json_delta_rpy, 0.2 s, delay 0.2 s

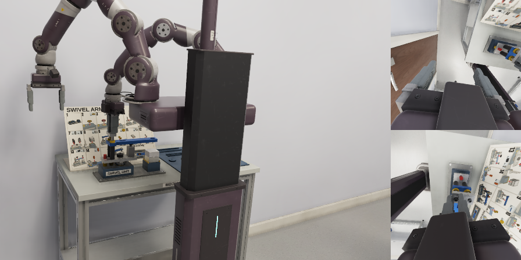R 282 221 207, 0 0 -100, 96 30 0, 15. L 268 475 312, 0 1 -100, 0 -100 -1, 94. Base. Camera -1060 650 551, 83 -52 -23, -51 -86 7

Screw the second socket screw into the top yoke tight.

{"right": {"position": {"x": 0.1, "y": 0.3, "z": -0.4}, "rotation": {"roll": 0.0, "pitch": 0.1, "yaw": 15.3}}}
